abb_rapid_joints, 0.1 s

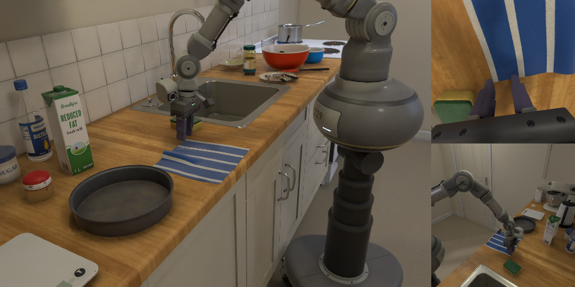R joints -1 57 -9 87 6 30 34, 606 -70 938, 10 -9 -99, 68 73 0, 30. Torso joints 255. Camera 769 938 1380, -23 -87 -43, -96 27 -4
MoveAbsJ [-1.1,57.3,-9.3,86.8,5.9,30.0,34.3], vmax, fine, tool0;
g_MoveTo 30.0;
Set_torso [255.0];

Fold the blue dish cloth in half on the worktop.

MoveAbsJ [-1.1,58.4,-9.3,86.0,6.0,29.5,34.4], vmax, fine, tool0;
